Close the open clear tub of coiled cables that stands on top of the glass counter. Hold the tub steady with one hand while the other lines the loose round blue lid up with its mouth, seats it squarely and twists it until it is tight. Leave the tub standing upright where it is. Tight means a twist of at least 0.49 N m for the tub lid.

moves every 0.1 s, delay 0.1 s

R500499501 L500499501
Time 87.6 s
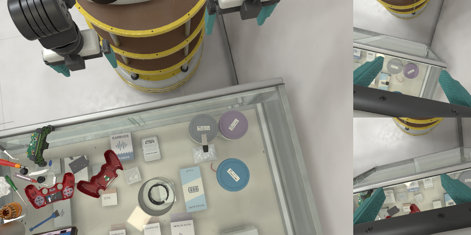C581 R445677311500600500598500519110e418598394 L533658329500600500598500519110e522598417

R501500498498504499500 L500501497499499500500
R504502494496509498500 L499503491498498499500
R507505489493516497500 L499505483497497498500
R511506483491522496500 L500507474496496498500
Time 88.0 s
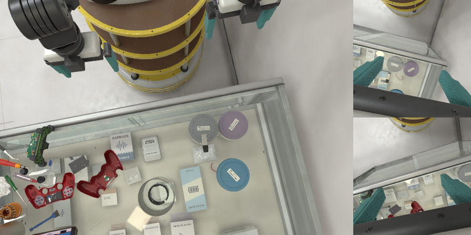C581 R447679307502600494600498505110e418598395 L532660325502600498598499522110e522598414

R512507480489525494500 L500509469495495498500
R513508479489526492500 L500510468495495497500
R513508480490526491500 L500512469495495497500
R513508479490525490500 L500514469495495498500
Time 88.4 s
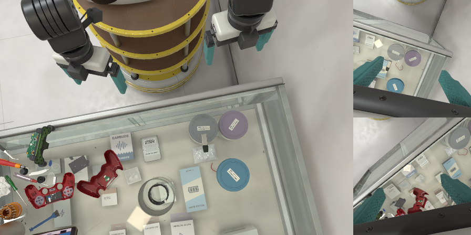C581 R452682298507597477593485467110e418598395 L533665310506599491596497529110e522600404

R513510479490525489500 L501517470495495498500
R512511479490525488500 L501518471495495497500
R511511479490524487500 L502519472494495497500
R511512480491523486500 L502519472494496497500
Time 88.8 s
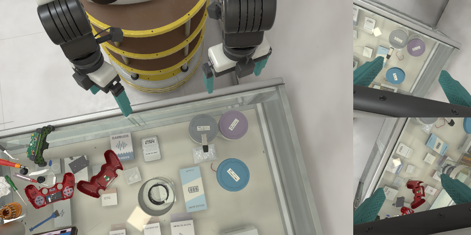C581 R458687288512591460570464439110e419598393 L533673297510598485593496537110e522602395

R511512480492523485500 L501520472495496497500
R511512481492523483500 L500520472495495498500
R511512482492522482500 L500521474494495498500
R510512482492521482500 L500522475494495497500
